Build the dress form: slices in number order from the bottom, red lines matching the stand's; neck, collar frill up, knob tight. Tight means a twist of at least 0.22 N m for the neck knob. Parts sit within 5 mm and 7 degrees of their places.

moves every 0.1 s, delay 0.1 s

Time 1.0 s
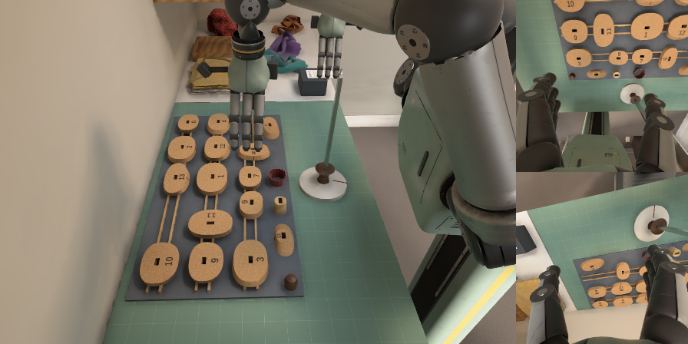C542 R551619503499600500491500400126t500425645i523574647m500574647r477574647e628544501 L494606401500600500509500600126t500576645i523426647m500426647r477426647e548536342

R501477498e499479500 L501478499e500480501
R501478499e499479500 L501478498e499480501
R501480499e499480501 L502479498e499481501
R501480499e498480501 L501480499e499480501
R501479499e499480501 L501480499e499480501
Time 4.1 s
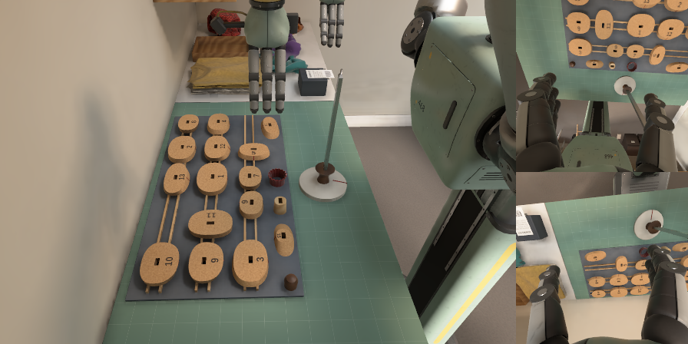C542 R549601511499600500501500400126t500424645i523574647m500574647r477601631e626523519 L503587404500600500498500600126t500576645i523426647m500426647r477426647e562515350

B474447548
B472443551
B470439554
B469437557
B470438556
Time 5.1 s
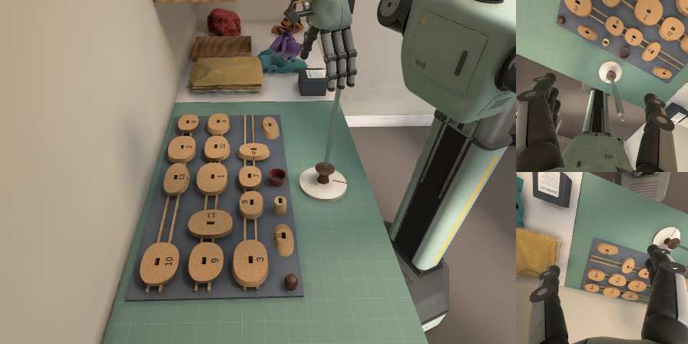C542 R535601539499600500539500408126t500424645i523574647m500574647r477601631e601523578 L532587423500600500461500592126t500576645i523426647m500426647r477426647e609515398

B475449546
B477454542
B479459538
B482464533
B485470527
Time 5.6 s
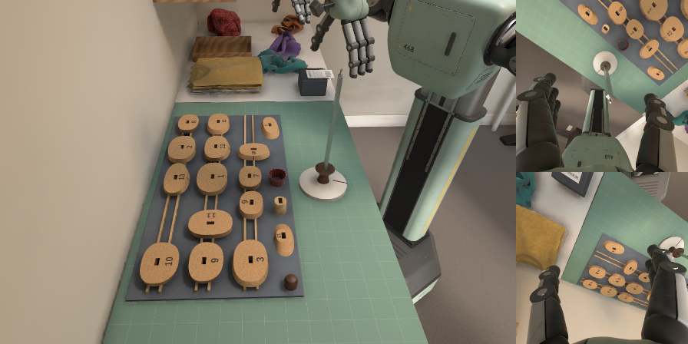C542 R524601551499600500556500417126t500424645i523574647m500574647r477601631e584523599 L543587436500600500444500583126t500576645i523426647m500426647r477426647e623515424

B488478520
B491485514
B496492507
hold
L502500498
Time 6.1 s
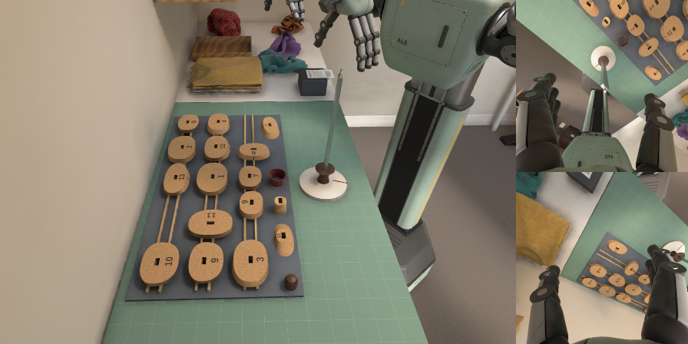C542 R519601555499600499561500421126t500424645i523574647m500574647r477601631e576523607 L547587442500600499438500579126t500576645i523426647m500426647r477426647e627515435

hold
hold
hold
L502499501
hold
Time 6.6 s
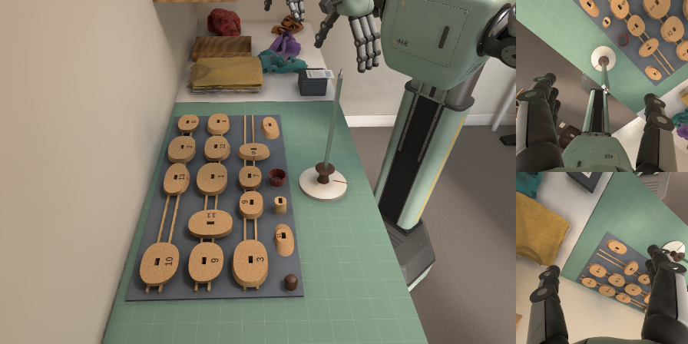C542 R519601555499600500561500421126t500424645i523574647m500574647r477601631e576523608 L547587442500600500438500579126t500576645i523426647m500426647r477426647e627515435

hold
hold
hold
L501499497500497500500
L500499492500494500500
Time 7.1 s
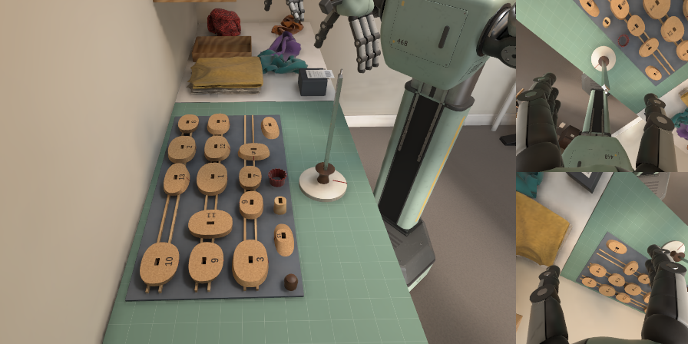C542 R519601555499600500561500421126t500424645i523574647m500574647r477601631e576523608 L547587441500600500438500578126t500576645i523426647m500426647r477426647e627515435

L498499483500490501500
L497499476499486501500
L497500472499483501500
L496500472499482501500
L497499471499482501500
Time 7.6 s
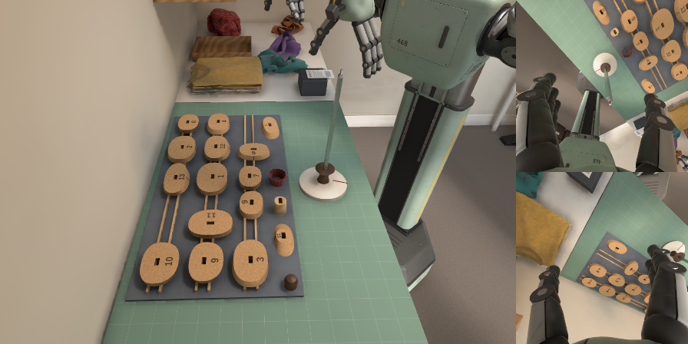C542 R519601555499600500561500421126t500424645i523574647m500574647r477601631e576523608 L545587431499600499422500563126t500576645i523426647m500426647r477426647e625516433

L498499471498481501500
L499500471498481501500e493504501
L500499470498481500500e493504503
L502498471499482500500e493505500
L504499471499482501500
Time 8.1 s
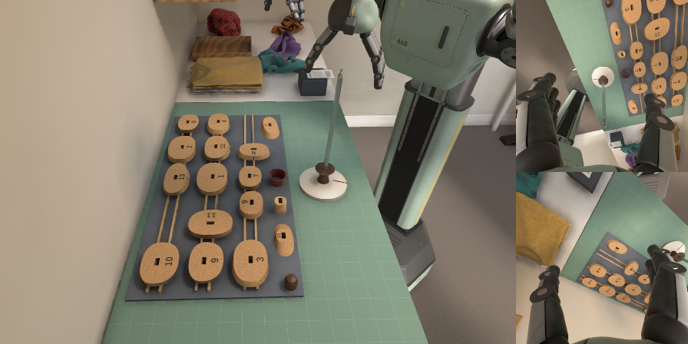C542 R519601555499600500561500421126t500424645i523574647m500574647r477601631e576523608 L543587415499600496405500532126t500576645i523426647m500426647r477426647e622519432

L508500472498482501500
L514500475498482500500e504500495
L522499482498481500500e513495493
L528499492498481500500e520493488
L530499502499482500500e524491491
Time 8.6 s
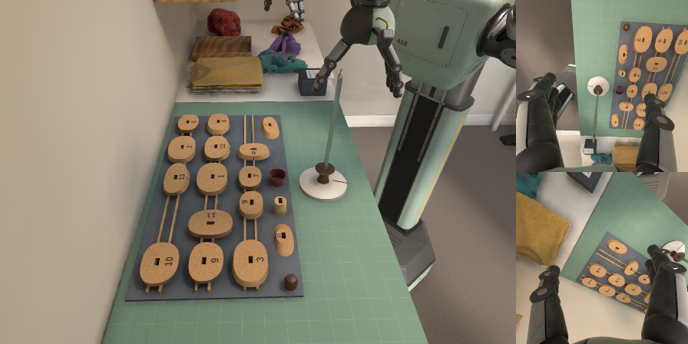C542 R519601555499600500561500421126t500424645i523574647m500574647r477601631e576523608 L547587402500600494400500501126t500576645i523426647m500426647r477426647e624519428

L529499509499482500500e524491494
L528500514499482499500e521493494
L527500516499482499500e520493497
L525499517499482499500e519493501
L525499519499481499500e517495500
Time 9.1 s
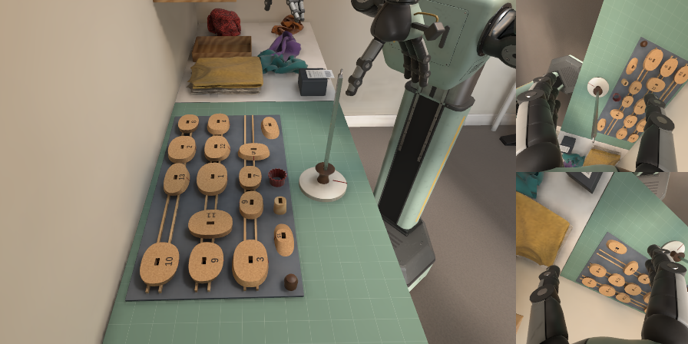C542 R519601555499600500561500421126t500424645i523574647m500574647r477601631e576523608 L563587406503600491407499463126t500576645i523426647m500426647r477426647e638514423

L525500520499481499500e516495499
L524500519499482499500e516494503
L523500518500483499500e514495503
L521499518500484499500
L515499513500488499500
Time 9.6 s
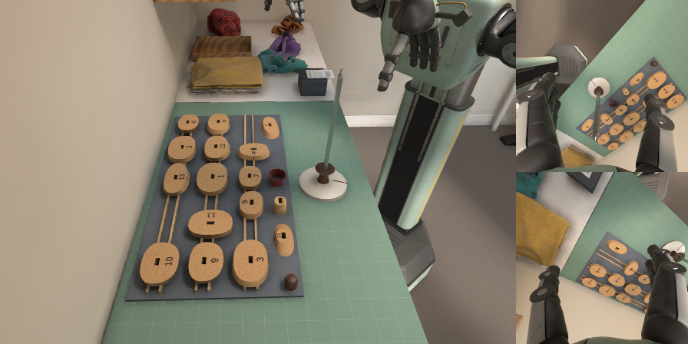C542 R519601555499600500561500421126t500424645i523574647m500574647r477601631e576523608 L576587416507599491426499433126t500576645i523426647m500426647r477426647e648511423

L509500507500493499500
L505500503
L503500501500499500500
hold
hold
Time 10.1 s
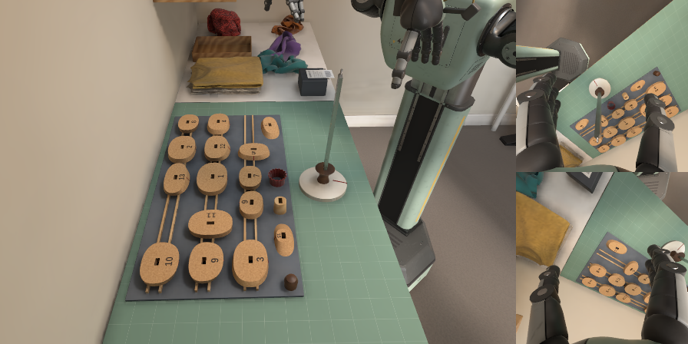C542 R519601555499600500561500421126t500424645i523574647m500574647r477601631e576523608 L580587420509599492434500425126t500576645i523426647m500426647r477426647e650511423

hold
hold
L502499500
L503499500
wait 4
R501500501
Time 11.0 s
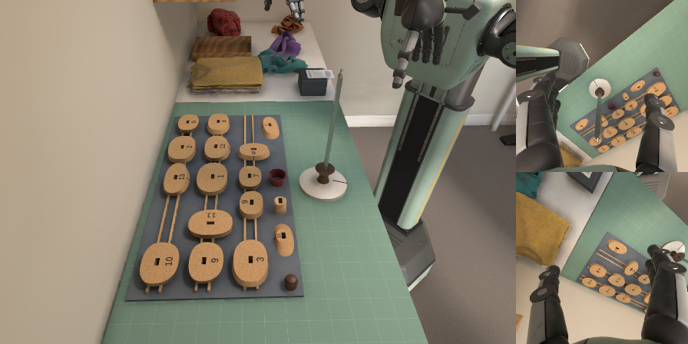C542 R519601555499600500561500421126t500424645i523574647m500574647r477601631e576523608 L580587420509599492435500424126t500576645i523426647m500426647r477426647e651511422

R500501502498501500500
R500503503497501500500
R499504505496501501500
R498506507495501501500
R497508507494502500500
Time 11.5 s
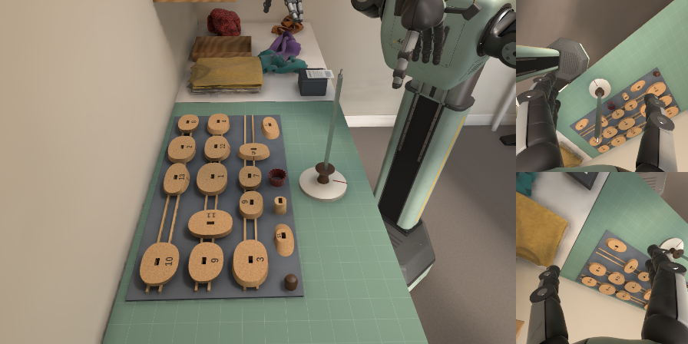C542 R518602556499600496560497420126t500424645i523574647m500574647r477601631e576526611 L580587420509599492435500424126t500576645i523426647m500426647r477426647e651511422

R496511507494502500500
R496513506493502501500
R496515504492501501500
R496518503491501500500e497528520
R496520501490501500500e494532520
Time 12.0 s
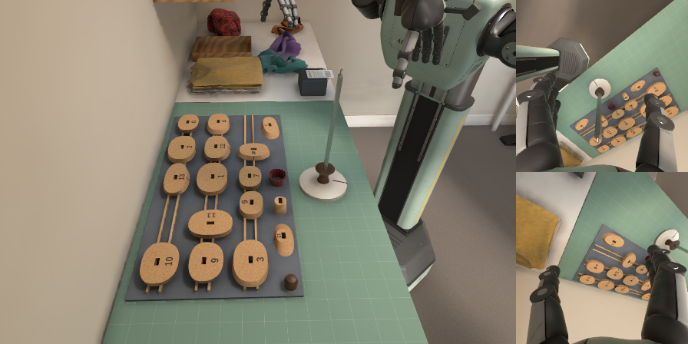C542 R515609559498598482558487420126t500424645i523574647m500574647r477601631e576537621 L580587420509599492435500424126t500576645i523426647m500426647r477426647e651511422

R496522497490500500500e492535519
R497524493490498500500e490536516
R497525488490498500500e488537513
R497525483491497500500e485537511
R498526478491496500500e481540508
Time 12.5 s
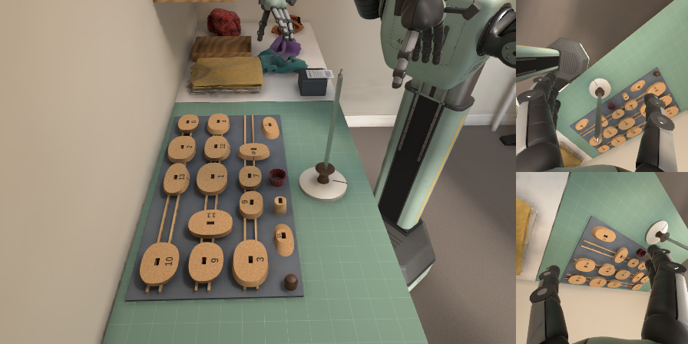C542 R512624556499592462559470425126t500424645i523574647m500574647r477601631e572556631 L580587421509599492435500424126t500576645i523426647m500426647r477426647e651511422

R499525474491495500500e480537504
R500524470492494501500e478535500
R501522467493492502500e475535497
R502520464493491502500e473532492
R502517462494491502500e472525490
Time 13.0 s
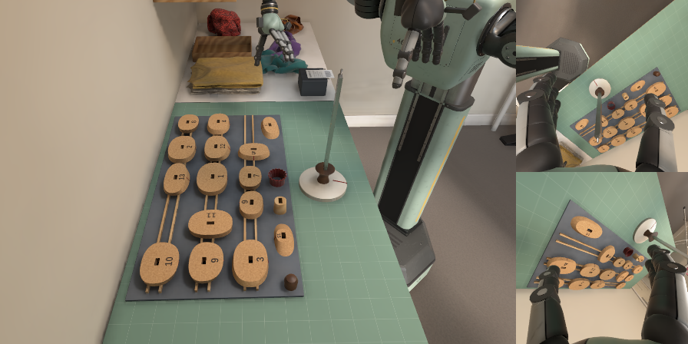C542 R511637539504586449568460439126t500424645i523574647m500574647r477601631e560577632 L580587420509599492435500424126t500576645i523426647m500426647r477426647e651511422

R504515461496491503500e470522486
R505513463497491504500e471519485
R506511464498490505500e472513482
R506509467499490506500e473506482
R507508470500491506500e474503481
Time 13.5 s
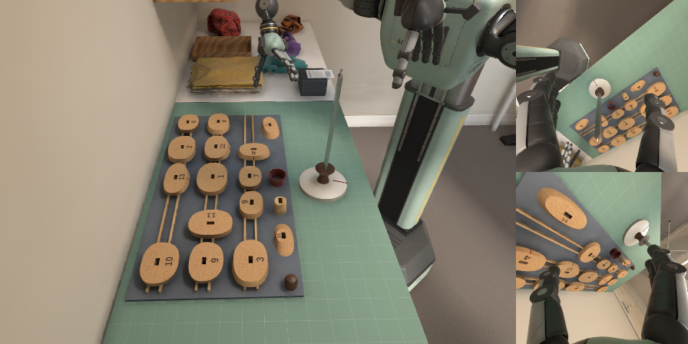C542 R512645519509583445581462455126t500424645i523574647m500574647r477601631e544588624 L580587420509599492435500424126t500576645i523426647m500426647r477426647e651511422

R505505472500491507500
R504505476501491507500
R503505480502492507500e480495481
R502504483503493508500e483489482 Le498498497
R501503486503494508500e486486483
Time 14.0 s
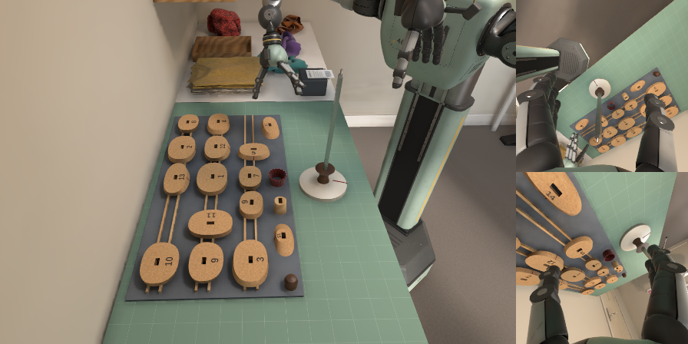C542 R514649506507585448590472467126t500424645i523574647m500574647r477601631e532587614 L580587420509599492435500424126t500576645i523426647m500426647r477426647e651511422

R499502488504494509500e486484483
R498501492504495508500e489485485
R498501494503496507500e492487488
R498500496503496506500e493488489
R498500498503497505500e495488492
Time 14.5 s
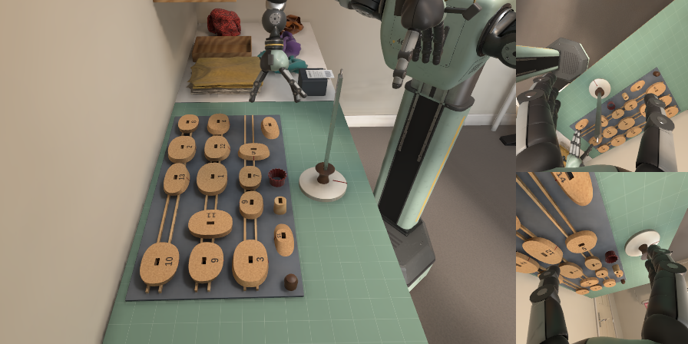C542 R512650500500589454596488475126t500424645i523574647m500574647r477601631e525580606 L580587420509599492435500424126t500576645i523426647m500426647r477426647e651511422

R497500498502498505500
R498499499502499504500
R500499500502499502500
R500499500
R500499500500500501500
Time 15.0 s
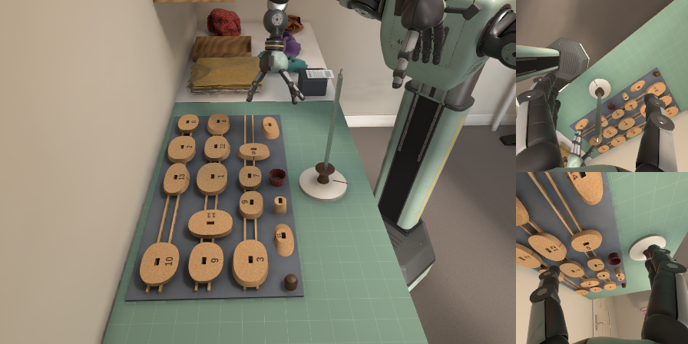C542 R510651500495591458598496479126t500424645i523574647m500574647r477601631e524576603 L580587420509599492435500424126t500576645i523426647m500426647r477426647e651511423

R501499500
hold
hold
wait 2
R503498499
hold
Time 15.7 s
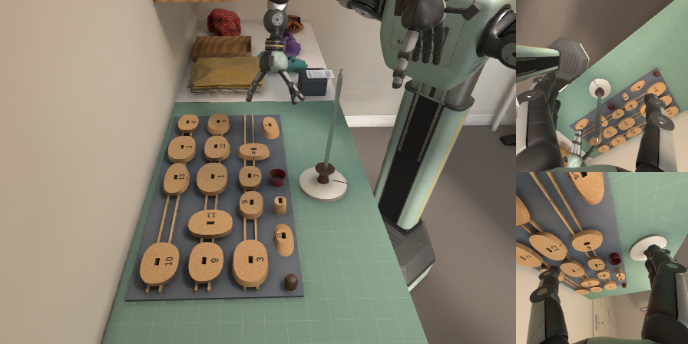C542 R510651500494591458598496479126t500424645i523574647m500574647r477601631e524576603 L580587420509599492435500424126t500576645i523426647m500426647r477426647e651511423

hold
hold
R497501496500499500500t500503500i500498500m500498500r500502498
R491503491499498500500t500506500i500494500m500494500
R483506484498497500500t500509500i500491500m500491500
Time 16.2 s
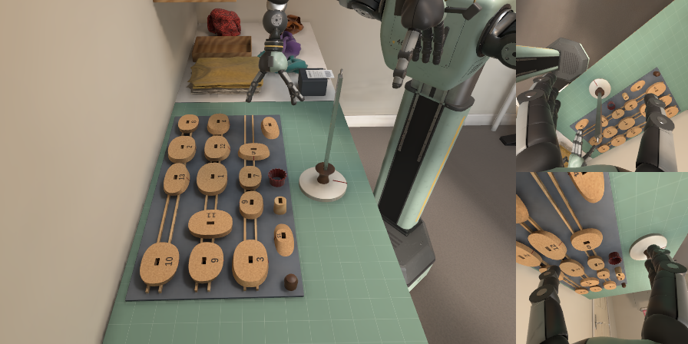C542 R509651498495591458598496480126t500426645i523572647m500572647r477600631e523575602 L580587421509599492435500424126t500576645i523426647m500426647r477426647e651511423

R476509477498497501500t500510500i500490500m500490500
R470512472497496501500t500503501i500498501m500498501r500502498
R467513469496495501500t500512503i500492502m500492502r500499500
R467512470497495500500t500498499i500499499m500499499r500503497
R466512469497495500500t500501499
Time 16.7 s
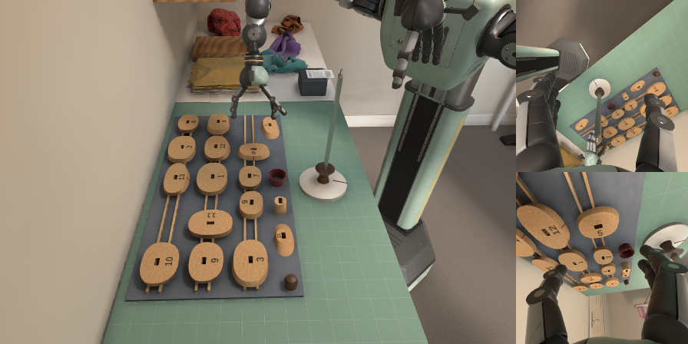C542 R493657485498588453599496488106t500438647i523561648m500561648r477598633e516574590 L580587420509599492435500424126t500576645i523426647m500426647r477426647e651511423

R467512469496495501500t500499498i500501499m500501499
R467513470496496501500t500509501i500494501m500494501r500503497e489502463
R466513469496496501500t500500499i500499500m500499500r500504497
R466512469496495501500t500503500i500498500m500498500
R469511472497496500500t500497499i500502499m500502499
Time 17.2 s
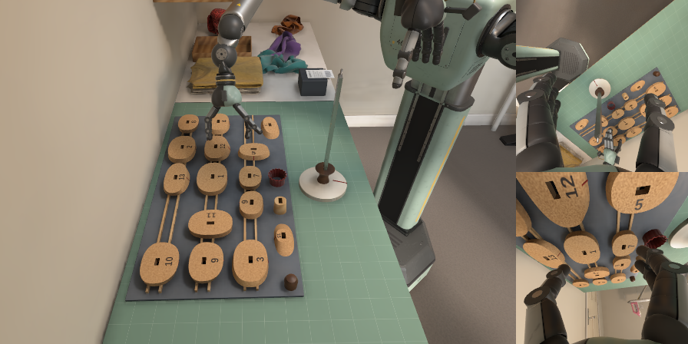C542 R474665468502585448600496497101t500440646i523558647m500558647r477599632e509575569 L580587420509599492435500424126t500576645i523426647m500426647r477426647e651511423

R472510475497497500500
R481507481r500503497
R489504489499499501500i500501500m500501500
R496500495
hold
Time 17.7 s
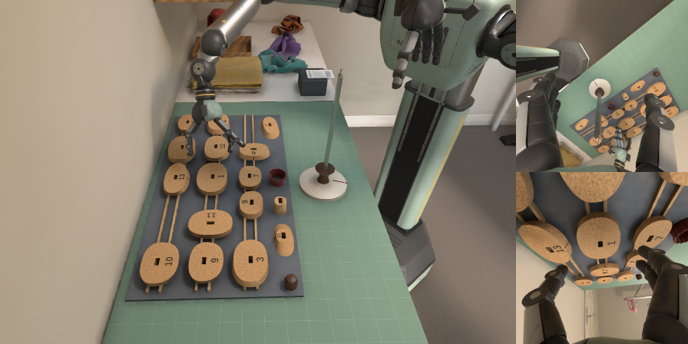C542 R462670457505584446600495503104t500438645i523560647m500560647r477601631e507581552 L580587420509599492435500424126t500576645i523426647m500426647r477426647e651511423

R501498500
hold
hold
hold
R502504498
R502511496
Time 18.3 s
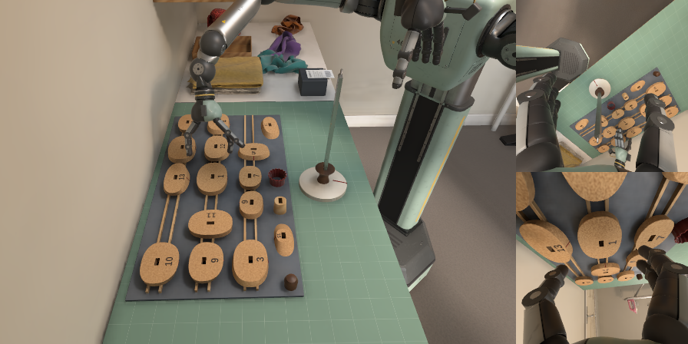C542 R462670457505584446600496502105t500438645i523560647m500560647r477600631e507581552 L580587420509599492435500424126t500576645i523426647m500426647r477426647e651511423

R502521493500501500500
R502529490
R502531489500501500500
R501527490
R501520493
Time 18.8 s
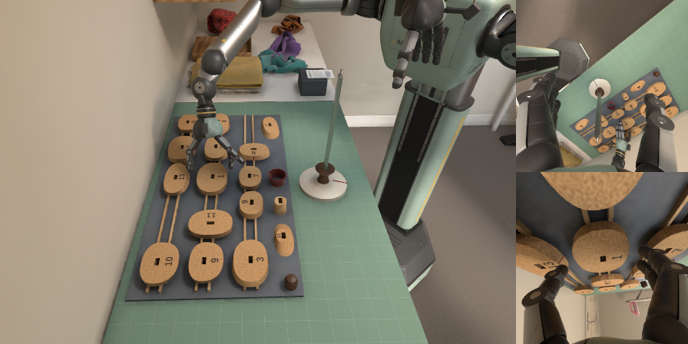C542 R462684452505584446600495501105t500438645i523560647m500560647r477600631e507589545 L580587420509599492435500424126t500576645i523426647m500426647r477426647e651511423

R502512496
hold
R502501500
hold
hold
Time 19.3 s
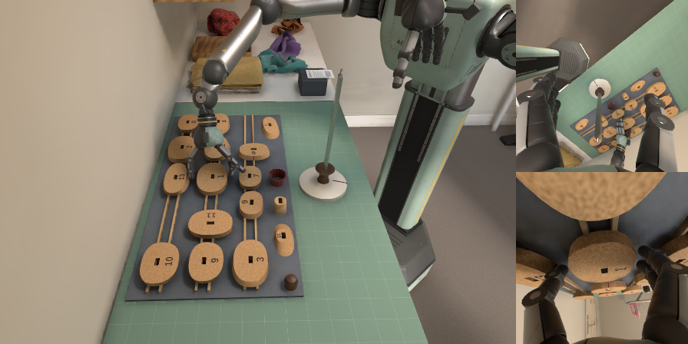C542 R462689451505584446600495501105t500438645i523560647m500560647r477600631e507593542 L580587420509599492435500424126t500576645i523426647m500426647r477426647e651511423

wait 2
R501499500t500504500i500497500m500497500r500502498
Rt500508500i500493500m500493500
R501500499t500511500i500490500m500490500
Rt500510500i500490500m500490500
Ri500495500m500501500
Rt500495500i500499500m500499500
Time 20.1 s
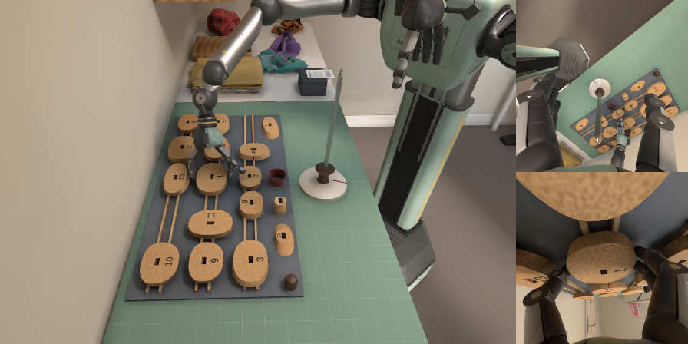C542 R462689450505584446600495501090t500446645i523552647m500553646r477600632e507594541 L580587420509599492435500424126t500576645i523426647m500426647r477426647e651511423

Rt500502501i500495501m500493501r500501499
Rt500509501i500490501m500487501r500498501
Rt500515500i500487500m500486500r500495504
R501497501r500494504
R501492501t500518499i500486499m500485499r500496503
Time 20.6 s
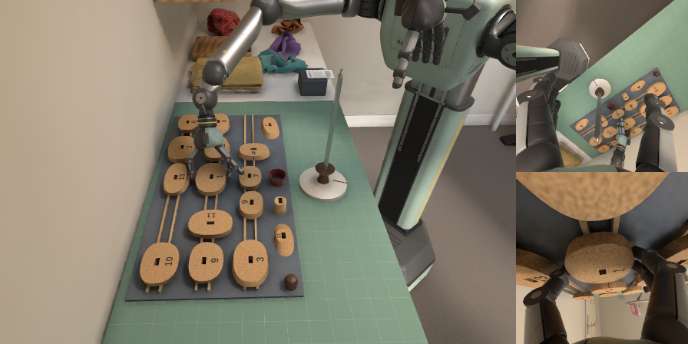C542 R462689450504584446600495501088t500445646i523549647m500551647r477595636e507594541 L580587420509599492435500424126t500576645i523426647m500426647r477426647e651511423

R502483500r500498502
R505469500e499480505
R509457500t500519500r500499500e499472509
R514451500500501500500e500472514
R520449500r500497502e501471517
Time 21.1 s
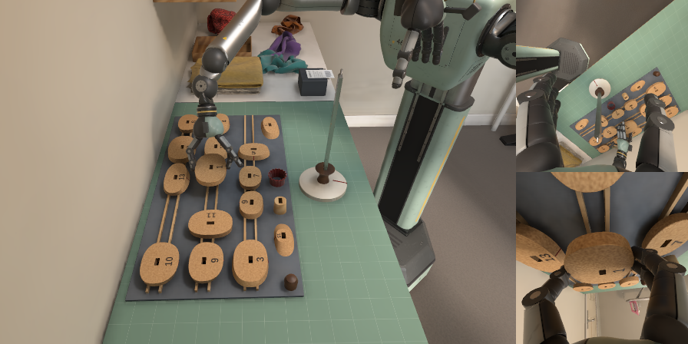C542 R463679450504584445600496501088t500445645i523548647m500550647r477589640e507585546 L580587420509599492435500424126t500576645i523426647m500426647r477426647e651511422

R525450501500501500500r500495503
R528451500
R529454501501501500500r500498501
R528453500r500498501
R529452500
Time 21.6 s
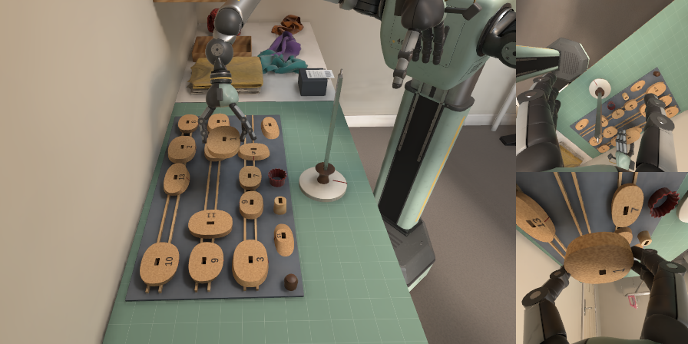C542 R476651451502584445600496498087t500445645i523548647m500550647r477584643e508571557 L580587420509599492435500424126t500576645i523426647m500426647r477426647e651511422

R529453500500501499500e507477507
R529453500
R529453500
R529453500501500500500
R529453500501501500500
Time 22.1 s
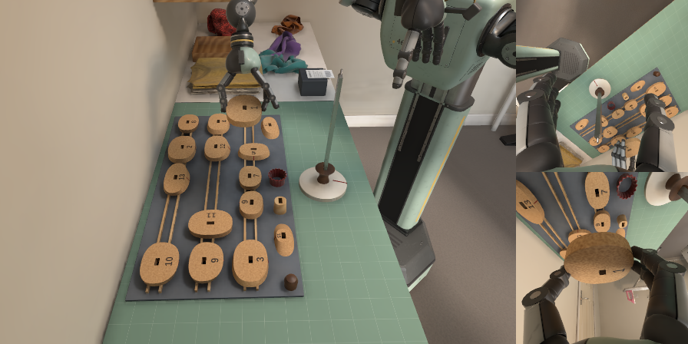C542 R490627450502583445600496497087t500445645i523548647m500550647r477583643e512559563 L580587420509599492435500424126t500576645i523426647m500426647r477426647e651511422

R532455500e510478501
R534459500500501500500e510479501
R538462500500501500500e510480500
R542467501
R546473500
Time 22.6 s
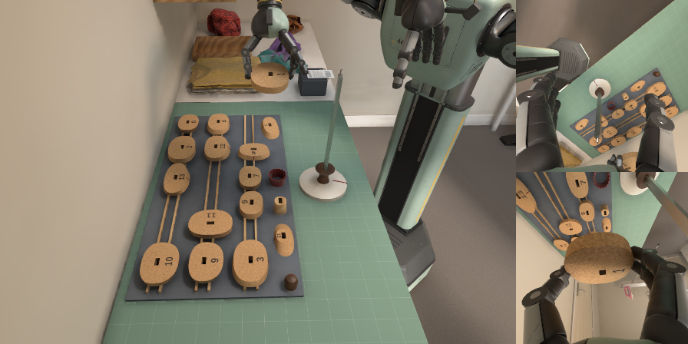C542 R506604450501584445600496495087t500445645i523548647m500550647r477583643e518547565 L580587420509599492435500424126t500576645i523426647m500426647r477426647e651511422

R547480500501501500500
R550486500
R551493501500501500500
R548498501e507489493
R545501501
